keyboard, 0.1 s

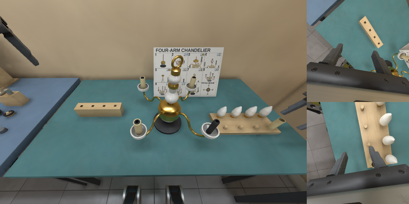R 520 317 220, -36 93 1, -2 -1 100, 56. L -354 121 244, -8 98 20, 77 -7 64, 76. Base. Head 0 46. Camera 478, 0 72 70, 100 0 0

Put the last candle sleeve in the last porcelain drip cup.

R> d16 f9 w11 e2 j1
